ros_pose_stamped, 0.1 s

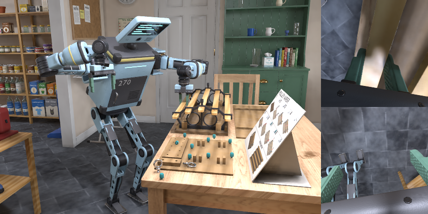R 402 -380 1007, 0 0 -100, 0 -100 0, 110. L 440 170 844, 0 0 -100, 81 59 0, 29. Base. Camera 1679 -1110 1250, -73 64 -23, 66 75 -2
right_pose: {position: {x: 0.4018, y: -0.3799, z: 1.0066}, orientation: {x: 1.000, y: 0.000, z: 0.000, w: 0.000}}
right_gripper: {position: 0.1100}
left_pose: {position: {x: 0.4402, y: 0.1701, z: 0.8442}, orientation: {x: -0.454, y: -0.891, z: 0.000, w: 0.001}}
left_gripper: {position: 0.0293}
base: {forward: 0.0000, left: 0.0000, turn_left: 0.000}

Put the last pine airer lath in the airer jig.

right_pose: {position: {x: 0.4017, y: -0.3798, z: 1.0068}, orientation: {x: 1.000, y: 0.000, z: 0.001, w: 0.000}}
left_pose: {position: {x: 0.4401, y: 0.1702, z: 0.8452}, orientation: {x: -0.450, y: -0.893, z: 0.000, w: 0.001}}
left_gripper: {position: 0.0433}
